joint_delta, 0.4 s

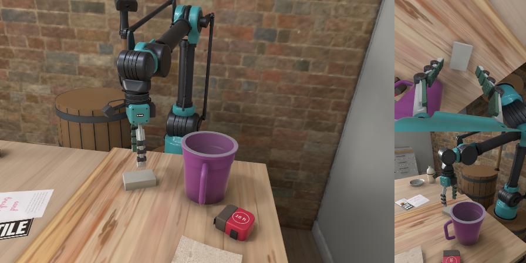R joints 98 0 105 0 90 -124, 147 -517 99, 0 0 -100, -45 89 0, 81. Camera 364 -1201 488, -7 91 -40, 99 10 7

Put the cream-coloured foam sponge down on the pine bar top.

R500493461500500500500
